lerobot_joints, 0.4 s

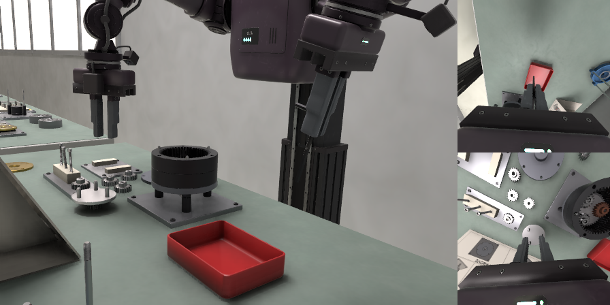R joints 107 11 -114 82 -71 19 -51, 522 -31 148, 0 0 -100, -53 85 0, 21. L joints 142 70 -143 91 -81 29 24, 460 428 222, 4 -26 -97, 99 14 0, 5. Torso joints 778. Base. Camera 855 725 293, -64 -74 -22, -76 65 4
{"right_j1.pos": 107.2, "right_j2.pos": 10.9, "right_j3.pos": -114.5, "right_j4.pos": 82.3, "right_j5.pos": -71.1, "right_j6.pos": 19.0, "right_j7.pos": -50.9, "right_grip.pos": 19, "left_j1.pos": 141.9, "left_j2.pos": 70.4, "left_j3.pos": -142.9, "left_j4.pos": 90.6, "left_j5.pos": -80.8, "left_j6.pos": 29.1, "left_j7.pos": 23.7, "left_grip.pos": 4, "t1.pos": 778.3, "forward.pos": 0.0, "left.pos": 0.0, "turn_left.pos": 0.0}

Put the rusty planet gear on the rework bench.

{"right_j1.pos": 108.7, "right_j2.pos": 9.4, "right_j3.pos": -113.1, "right_j4.pos": 85.8, "right_j5.pos": -71.5, "right_j6.pos": 19.4, "right_j7.pos": -30.8, "right_grip.pos": 17, "left_j1.pos": 142.0, "left_j2.pos": 70.3, "left_j3.pos": -142.8, "left_j4.pos": 90.6, "left_j5.pos": -81.0, "left_j6.pos": 29.2, "left_j7.pos": 23.7, "left_grip.pos": 0, "t1.pos": 776.7, "forward.pos": 0.0, "left.pos": 0.0, "turn_left.pos": 0.0}
